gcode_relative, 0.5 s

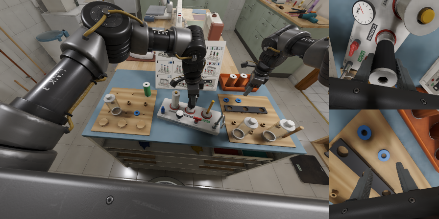R 655 -422 981, 0 0 -100, 91 -42 0, 46. L 534 -105 1014, 0 -21 -98, 100 0 0, 40. Camera 124 6 1465, 59 5 -80, 9 -100 0

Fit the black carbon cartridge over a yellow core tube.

T2 G91 G1 X0.7 Y0.2 Z-9.1 A0.0 B0.0 C0.0 S0.0
